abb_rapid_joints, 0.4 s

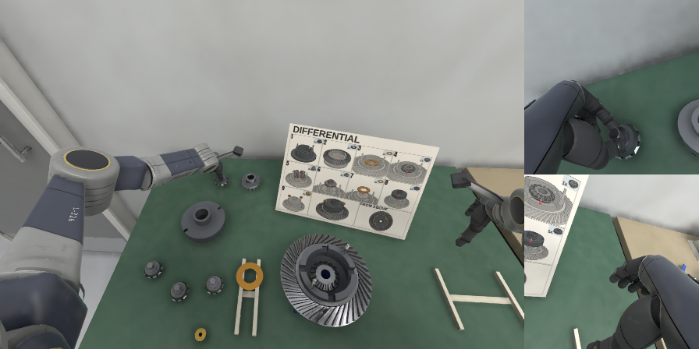R joints 86 44 -64 112 25 -94 34, 419 -450 220, 0 0 -100, 77 -64 0, 83, tips 15 -2 124, 21 96 125, 4 96 125, -13 97 121, -27 96 107. L joints 18 75 -121 41 64 -32 76, 704 191 42, 5 -13 -99, -94 -34 0, 2, tips 15 -34 124, 16 -59 125, 6 -44 70, -10 -40 62, -21 -40 56. Torso joints 701. Base. Camera 113 3 710, 67 4 -74, 5 -100 0
T_ROB_R: MoveAbsJ [85.7,44.4,-64.1,112.4,24.8,-94.2,34.5], vmax, fine, tool0;
T_ROB_R: g_MoveTo 83.0;
T_ROB_R: Set_thumb [15.1,-2.2,124.0];
T_ROB_R: Set_index [21.0,95.5,125.4];
T_ROB_R: Set_middle [4.1,96.1,125.3];
T_ROB_R: Set_ring [-12.8,96.9,121.1];
T_ROB_R: Set_little [-27.3,95.7,106.7];
T_ROB_L: MoveAbsJ [17.6,75.4,-120.6,41.4,64.2,-32.2,75.6], vmax, fine, tool0;
T_ROB_L: g_MoveTo 1.8;
T_ROB_L: Set_thumb [14.7,-34.4,124.0];
T_ROB_L: Set_index [15.8,-58.5,125.0];
T_ROB_L: Set_middle [6.4,-44.0,69.8];
T_ROB_L: Set_ring [-9.6,-40.2,61.6];
T_ROB_L: Set_little [-20.9,-40.1,55.6];
Set_torso [700.6];
Set_base [0.0,0.0,0.0];

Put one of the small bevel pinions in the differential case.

T_ROB_R: g_MoveTo 70.1;
T_ROB_R: Set_thumb [15.0,-11.6,123.0];
T_ROB_R: Set_index [14.9,105.1,123.4];
T_ROB_R: Set_middle [6.1,43.8,78.6];
T_ROB_R: Set_ring [-10.8,41.6,81.1];
T_ROB_R: Set_little [-20.2,39.0,87.4];
T_ROB_L: MoveAbsJ [17.7,75.4,-120.6,41.5,64.2,-32.2,75.6], vmax, fine, tool0;
T_ROB_L: g_MoveTo 0.0;
T_ROB_L: Set_thumb [19.2,-65.4,109.4];
T_ROB_L: Set_index [21.8,-28.5,110.0];
T_ROB_L: Set_middle [6.4,-44.0,65.0];
T_ROB_L: Set_ring [-9.6,-41.1,57.3];
T_ROB_L: Set_little [-21.2,-40.8,52.6];
Set_base [-0.1,-0.2,0.0];
